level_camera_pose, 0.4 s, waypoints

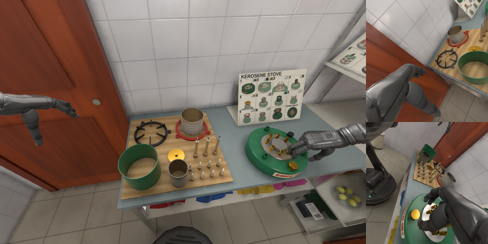R 457 479 287, -7 100 3, -98 -7 21, 50, tips 15 12 124, 24 77 125, 6 77 125, -10 40 66, -21 39 60. L -384 319 295, 0 100 1, -34 0 -94, 96, tips 15 12 123, 21 -106 124, 4 -106 125, -13 -107 122, -28 -104 102. Base. Head 5 45. Camera 632, 0 71 70, 100 0 0
R614620322493600503402493521050t500500500i500500500m500500500r500500500l500500500 L404580324500600501466500406096t500500500i500500500m500500500r500500500l500500500 B500500500 E500500

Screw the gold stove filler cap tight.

R614630321494600502402493521037t501511499i500496500m500495499l500501499 L404580324500600501466501406096
